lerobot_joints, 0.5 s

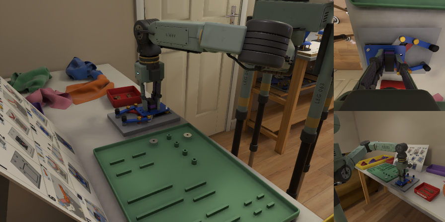R joints -17 107 86 116 73 86 10, 542 -292 56, 0 0 -100, 94 -33 0, 26. Torso joints 589. Camera 1118 265 436, -68 -57 -45, -64 76 1
{"j1.pos": -17.3, "j2.pos": 107.3, "j3.pos": 86.0, "j4.pos": 116.2, "j5.pos": 72.7, "j6.pos": 86.0, "j7.pos": 10.3, "grip.pos": 22, "t1.pos": 588.5}

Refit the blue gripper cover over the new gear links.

{"j1.pos": -17.4, "j2.pos": 107.2, "j3.pos": 86.3, "j4.pos": 116.4, "j5.pos": 73.0, "j6.pos": 85.6, "j7.pos": 9.8, "grip.pos": 35, "t1.pos": 588.5}
